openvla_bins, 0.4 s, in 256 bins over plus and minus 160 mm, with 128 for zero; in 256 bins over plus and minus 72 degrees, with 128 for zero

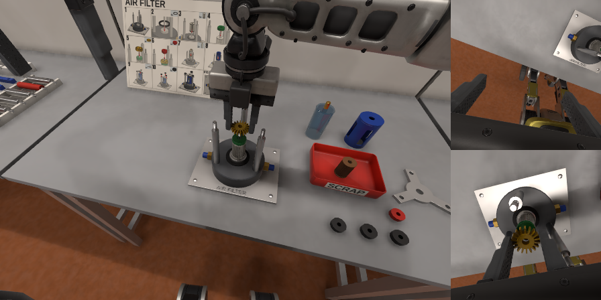R 32 -53 402, 0 64 77, 97 17 -14, 38. L -204 -105 237, 0 64 77, 100 7 -6, 110. Base. Head 5 50. Camera 428, 0 -64 -77

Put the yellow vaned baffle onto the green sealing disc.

128 131 132 128 128 128 72 128 128 128 128 128 128 255 128 128 128 128 128
